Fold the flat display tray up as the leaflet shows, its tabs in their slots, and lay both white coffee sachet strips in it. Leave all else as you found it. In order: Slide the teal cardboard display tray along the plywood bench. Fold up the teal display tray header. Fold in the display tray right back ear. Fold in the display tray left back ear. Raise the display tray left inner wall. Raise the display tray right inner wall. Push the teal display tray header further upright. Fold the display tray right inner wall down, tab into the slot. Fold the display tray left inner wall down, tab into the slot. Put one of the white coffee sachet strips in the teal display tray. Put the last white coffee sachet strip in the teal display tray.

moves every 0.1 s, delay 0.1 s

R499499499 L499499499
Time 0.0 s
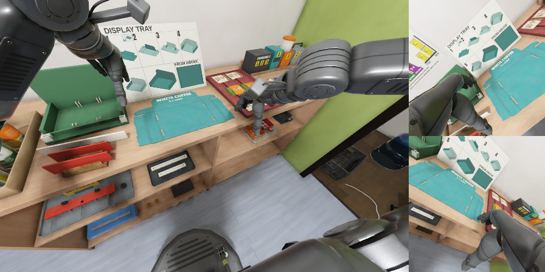C549 R538572330501600500467500594096t515488623i521606624m504606625r487607622l472604602e615503272 L449551332500600500534500406096t515512623i521394624m504394625r487393622l472396602e404549274 E481541

R500495498 L500495498
R500487498501500500500e501491498 L500487497501500500500e503490498
R500477497e501482497 L500476496e505482495
R499470497e500474497 L500469496e508478495
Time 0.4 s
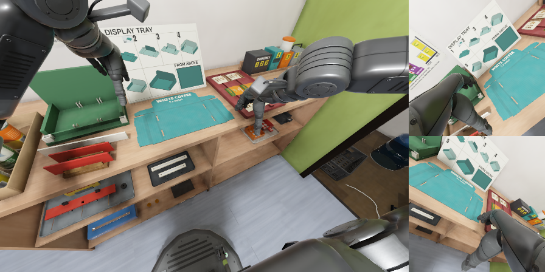C549 R538567330500600501467499594096t515488623i521606624m504606625r487607622l472604602e615500272 L449545331500600501534501406096t515512623i521394624m504394625r487393622l472396602e405546273 E481541

R500472497e499474498 L500472498e510481497
R499475500e498474499 L499477500e509483497
R499478501e498475500 L499480501e507483496
R499481500e498476501 L498482500e506485496
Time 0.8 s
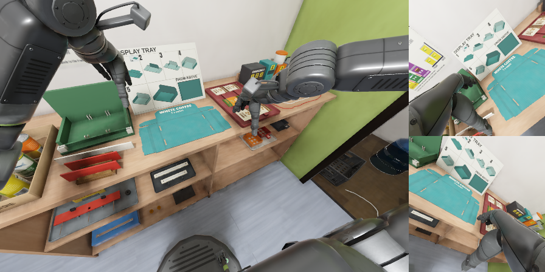C547 R535568338500600501467500594096t515488623i521606624m504606625r487607622l472604602e611500278 L446547339500600500533500406096t515512623i521394624m504394625r487393622l472396602e405549280 E481541

R499485500e498477503 L498486500500500500500e505487495
R499493499e498485504
R499498499499500500500e499494503 L499499500
R499501499
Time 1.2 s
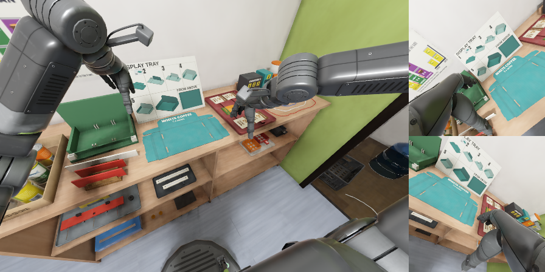C545 R535576340501600500469500595096t515488623i521606624m504606625r487607622l472604602e609505280 L445555343500600500531500405096t515512623i521394624m504394625r487393622l472396602e405556282 E481541

R499498500500500500500
hold
hold
B502496501
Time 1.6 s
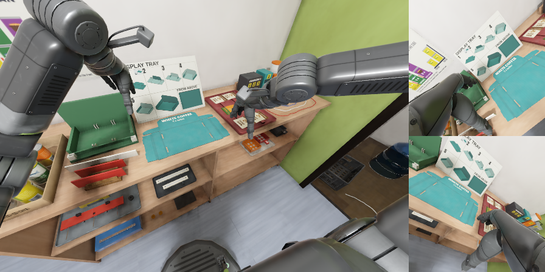C545 R535576340501600500469500595096t515488623i521606624m504606625r487607622l472604602e609505279 L445555343500600500532500405096t515512623i521394624m504394625r487393622l472396602e405556282 E481541

B507487505
B513474510
B519463514
B525453517
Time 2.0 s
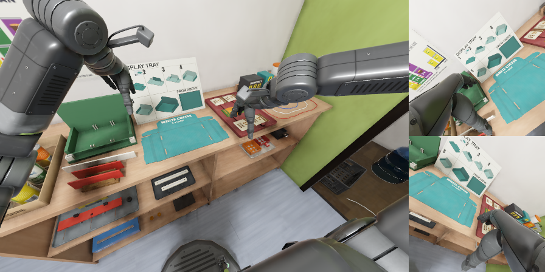C545 R537575344501600500467500594096t515488623i521606624m504606625r487607622l472604602e614505286 L448554346500600501533500406096t515512623i521394624m504394625r487393622l472396602e410556285 E481541

B528448519
R500500501 B529445520
B528447520
B525452518
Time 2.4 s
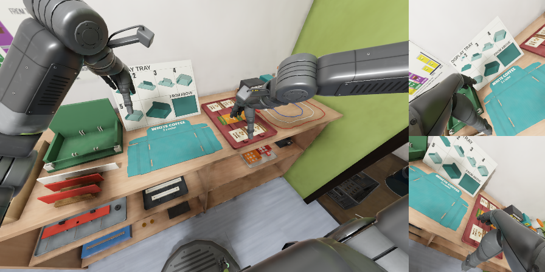C545 R537576346500600500466500594096t515488623i521606624m504606625r487607622l472604602e612505288 L448555347500600500534500406096t515512623i521394624m504394625r487393622l472396602e408556285 E481541

B521460515
B515470511
B509483506
hold
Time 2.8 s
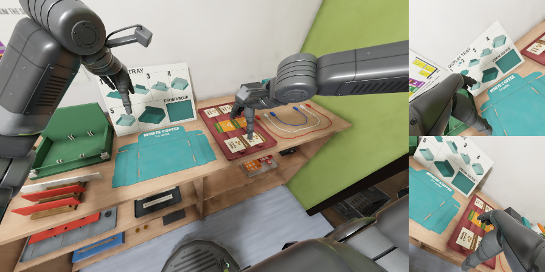C546 R533574346500600500467501594096t515488623i521606624m504606625r487607622l472604602e607502287 L443553348500600500534500406096t515512623i521394624m504394625r487393622l472396602e403554285 E481541

hold
hold
hold
hold
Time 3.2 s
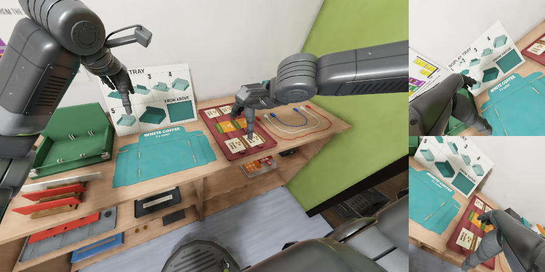C546 R532574345501600500467500594096t515488623i521606624m504606625r487607622l472604602e608503287 L443553347500600500533500406096t515512623i521394624m504394625r487393622l472396602e404554286 E481541

hold
hold
hold
hold
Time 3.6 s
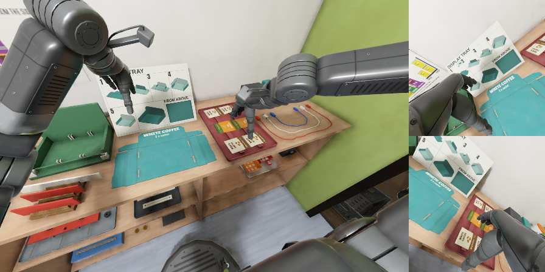C546 R532574345500600500467500594096t515488623i521606624m504606625r487607622l472604602e608503286 L443553347500600500533500406096t515512623i521394624m504394625r487393622l472396602e403554286 E481541

hold
hold
E506501
E526505
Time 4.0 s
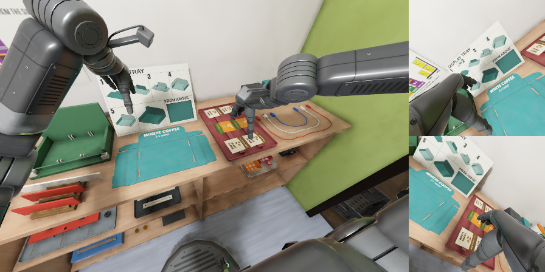C546 R533574346501600500467500594096t515488623i521606624m504606625r487607622l472604602e608503287 L443553347500600500533500406096t515512623i521394624m504394625r487393622l472396602e404554286 E482541

E548509
E558511
E547509
hold
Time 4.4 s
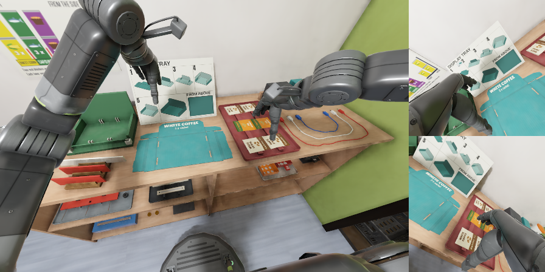C547 R550574336501600500482500598096t515488623i521606624m504606625r487607622l472604602e616503267 L462552351500600500519500402096t515512623i521394624m504394625r487393622l472396602e414554297 E493543

hold
hold
hold
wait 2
L499507496500506500500e490503497
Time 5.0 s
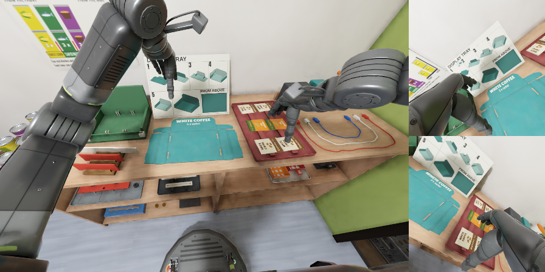C548 R563572333500600500492500600096t515488623i521606624m504606625r487607622l472604602e622501257 L477551357500600500508500400096t515512623i521394624m504394625r487393622l472396602e424553308 E495544

L500515494500513500500e480506493
L499521493500517500500e475507491
L499521493500517500500e476507490
L499523493500517500500e479512490
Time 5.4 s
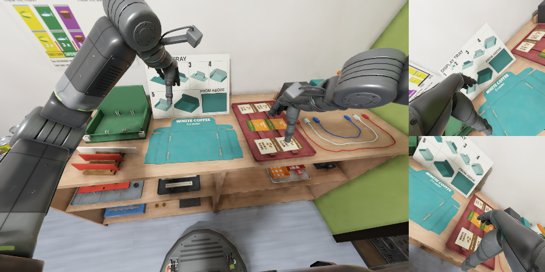C548 R563572333501600500492500600096t515488623i521606624m504606625r487607622l472604602e621501257 L477559355499600500486500401096t515512623i521394624m504394625r487393622l472396602e415555305 E495544

L501522493500517499500e484516491
L501522493500517499500
L501522493500516499500
L501521493500516500500
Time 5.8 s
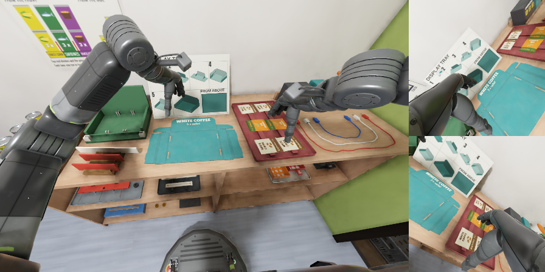C548 R563572333500600500492500600096t515488623i521606624m504606625r487607622l472604602e622501257 L478567353500600500467500406096t515512623i521394624m504394625r487393622l472396602e410561301 E495544

L501521493500516500500
L501520493500517500500
L500520494500517500500
L501521494500517500500e495519492
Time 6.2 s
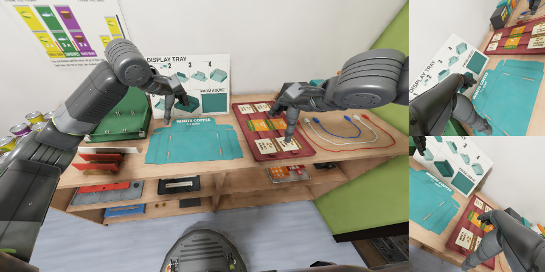C548 R563572333500600500492500600096t515488623i521606624m504606625r487607622l472604602e622501257 L479576351500600500447500415096t515512623i521394624m504394625r487393622l472396602e407568298 E495544

L501522494500517499500e497520492
L501522494500516499500
L501521494500516500500
L501522494500517500500
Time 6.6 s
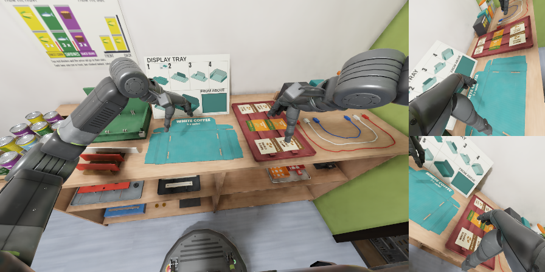C548 R563572333500600500492500600096t515488623i521606624m504606625r487607622l472604602e622501257 L480586349500600500427500432096t515512623i521394624m504394625r487393622l472396602e405575295 E495544

L501523494500517500500
L501523494500517500500
L501522493500516500500
L501522492500516500500
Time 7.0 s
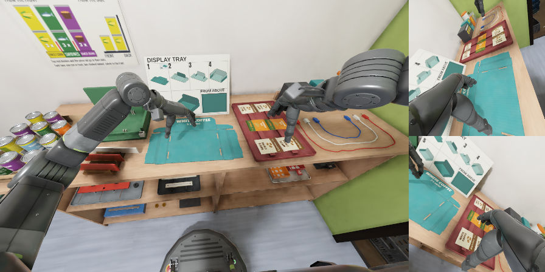C548 R563572333500600500492500600096t515488623i521606624m504606625r487607622l472604602e622501257 L481595347500600500414500450096t515512623i521394624m504394625r487393622l472396602e404579293 E495544

L501521492500517500500
L501521493500517500500
L501521494500517500500
L501522494500516499500
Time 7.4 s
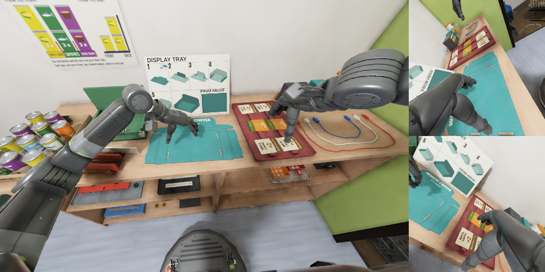C548 R563572333501600500492500600096t515488623i521606624m504606625r487607622l472604602e622501257 L481604344500600500404500471096t515512623i521394624m504394625r487393622l472396602e405583291 E495544

L501523494500516499500
L500527496500512500500
L499530498500507500500
L499521499
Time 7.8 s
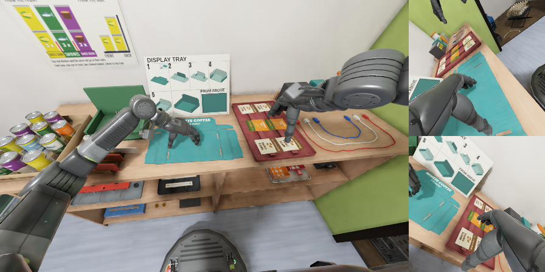C548 R563572333501600500492500600096t515488623i521606624m504606625r487607622l472604602e622501257 L482614343500600500401500485096t515512623i521394624m504394625r487393622l472396602e406588289 E495544

L499509499
hold
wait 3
L499498498
hold
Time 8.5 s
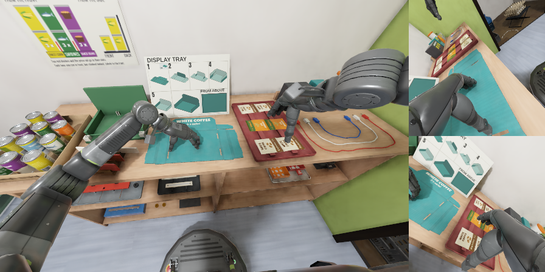C548 R563572333501600500492500600096t515488623i521606624m504606625r487607622l472604602e622501257 L482615343500600500401500485096t515512623i521394624m504394625r487393622l472396602e406589288 E495544

hold
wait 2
L499500499
L499501499
L499502499
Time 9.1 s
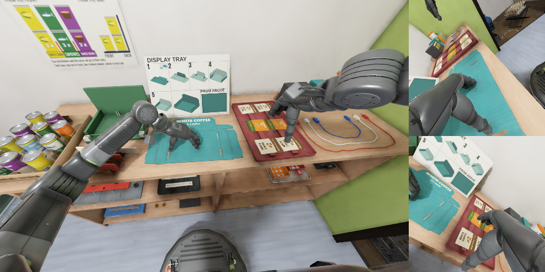C548 R563572333501600500492500600096t515488623i521606624m504606625r487607622l472604602e622501257 L481615343500600500401500485096t515512623i521394624m504394625r487393622l472396602e406589288 E495544

L500502499
L500502499
L500502498
L499502499
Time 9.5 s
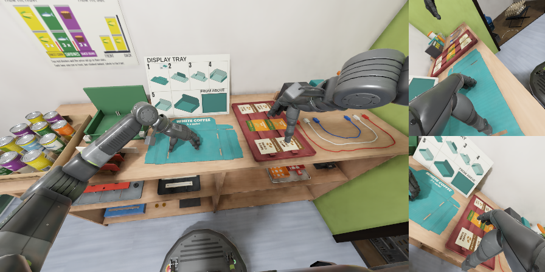C548 R563572333501600500492500600096t515488623i521606624m504606625r487607622l472604602e622501257 L482617343500600500401500485096t515512623i521394624m504394625r487393622l472396602e406589288 E495544

L499502499
L499502499500500501500
L499499499500500500500
hold
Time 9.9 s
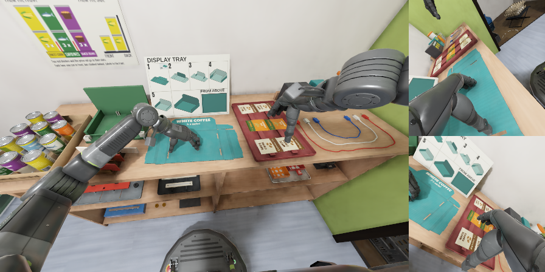C548 R563572333501600500492500600096t515488623i521606624m504606625r487607622l472604602e622501257 L482617343500600501401501485096t515512623i521394624m504393625r487393622l472396602e406590288 E495544

hold
hold
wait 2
L500499499500500501500t500503499i500495498m500497500r500496499l499498499
Li501493497m500486496r499489496l497495497
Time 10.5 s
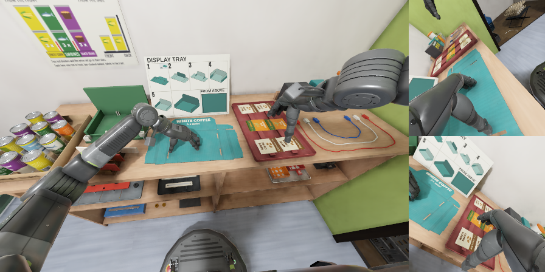C548 R563572333501600500492500600096t515488623i521606624m504606625r487607622l472604602e622501257 L481617343500600500401500485096t515512623i521393624m504393625r487392621l472395602e406590288 E495544

Li501493497
Li501494497m500486495l498495496
Li501494497m500494499
Li501494497
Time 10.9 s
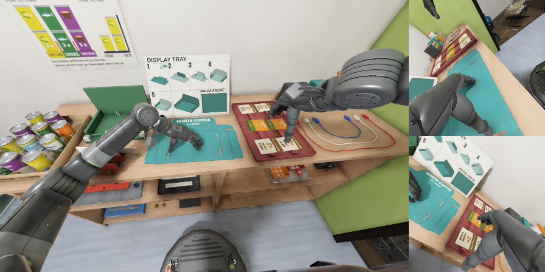C548 R563572333501600500492500600096t515488623i521606624m504606625r487607622l472604602e622501257 L482617342500600500401500485096t515515622i522388622m504376620r487382618l469391599e406589288 E495544

Ll499497498
Li500494497
Li500494497
Ll500499499
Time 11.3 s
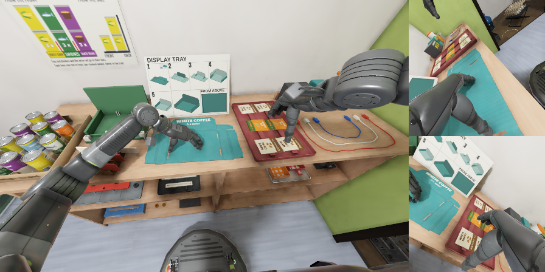C548 R563572333501600500492500600096t515488623i521606624m504606625r487607622l472604602e622501257 L482617343500600500401500485096t515515622i522382619m504376621r487382618l468389597e406589288 E495544

hold
hold
L499500500500500501500
L500502500499500502500
L500503499
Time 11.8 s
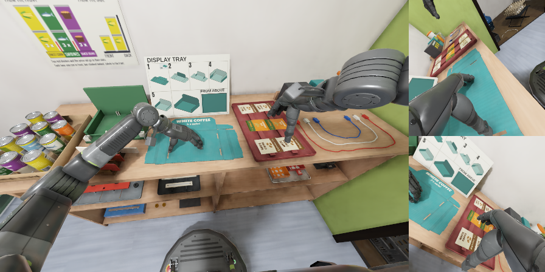C548 R563572333501600500492500600096t515488623i521606624m504606625r487607622l472604602e622501257 L482617343499600500401498485096t515515622i523380617m504376621r487382618l469388597e406589288 E495544

L500503499
L499502499
L499503499m500501501
Lm500501502
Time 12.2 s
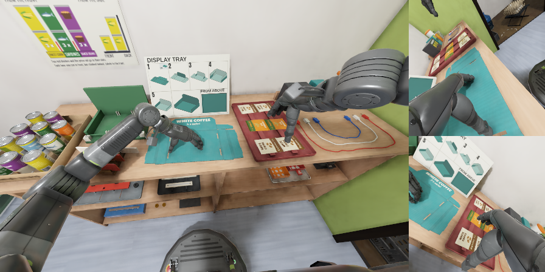C548 R563572333501600500492500600096t515488623i521606624m504606625r487607622l472604602e622501257 L482618343499600500401499485096t515515622i523380617m504376621r487382618l469388597e407590288 E495544

L499502499t499499500m500502502
hold
Lm500503501
hold
Lt500499501m501504501
hold
